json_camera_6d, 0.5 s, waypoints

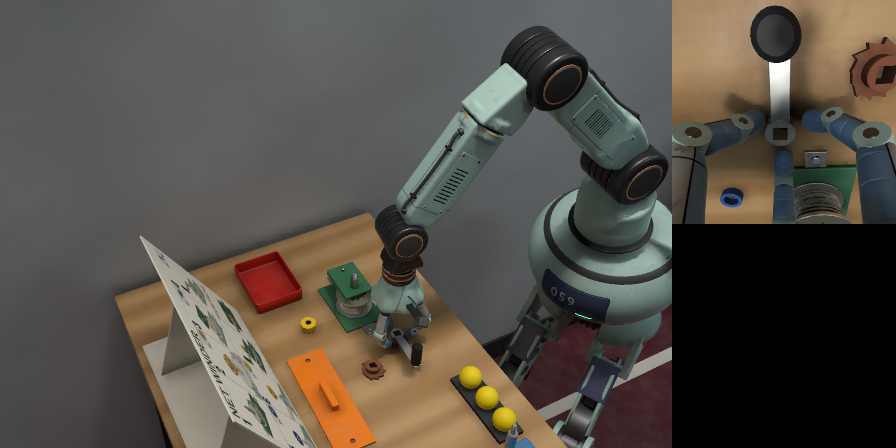R 113 205 1449, 1 76 65, -99 -6 9, 37, tips 0 -27 146, 23 13 146, -23 13 147. Base. Camera 1118, 0 -76 -65
{"arm": {"position": [0.113, 0.205, 1.449], "rotation": [-0.105, 0.646, -0.756, -0.994, -0.060, 0.086], "gripper": 0.037, "thumb": [0.000, -0.027, 0.146], "index": [0.023, 0.013, 0.146], "middle": [-0.023, 0.013, 0.147]}, "base": [0.000, 0.000, 0.000]}

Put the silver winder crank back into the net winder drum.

{"arm": {"position": [0.112, 0.208, 1.450], "rotation": [-0.103, 0.645, -0.757, -0.995, -0.061, 0.084], "gripper": 0.018, "thumb": [0.000, -0.016, 0.147], "index": [0.015, 0.009, 0.146], "middle": [-0.014, 0.008, 0.146]}, "base": [0.000, 0.000, 0.000]}
